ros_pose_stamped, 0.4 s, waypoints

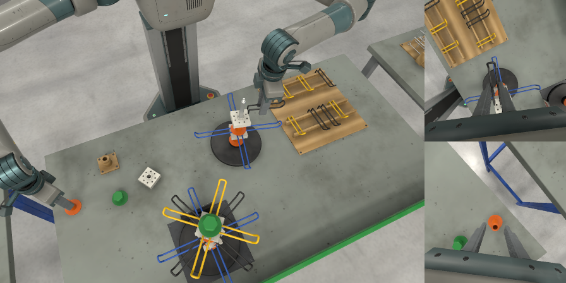R 559 -604 75, 0 0 -100, -78 -62 0, 52. L 562 103 204, -1 1 -100, 95 -31 -1, 21. Base. Camera 975 -267 944, -43 20 -88, 40 92 1
right_pose: {position: {x: 0.5588, y: -0.6037, z: 0.0753}, orientation: {x: 0.900, y: -0.435, z: 0.001, w: 0.000}}
right_gripper: {position: 0.0521}
left_pose: {position: {x: 0.5616, y: 0.1031, z: 0.2044}, orientation: {x: -0.808, y: -0.589, z: -0.001, w: 0.006}}
left_gripper: {position: 0.0209}
base: {forward: 0.0000, left: 0.0000, turn_left: 0.000}

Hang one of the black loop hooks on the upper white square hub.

right_pose: {position: {x: 0.5587, y: -0.6032, z: 0.0758}, orientation: {x: 0.900, y: -0.435, z: 0.001, w: 0.000}}
left_pose: {position: {x: 0.5707, y: 0.0931, z: 0.2033}, orientation: {x: -0.785, y: -0.620, z: -0.002, w: 0.001}}
left_gripper: {position: 0.0000}
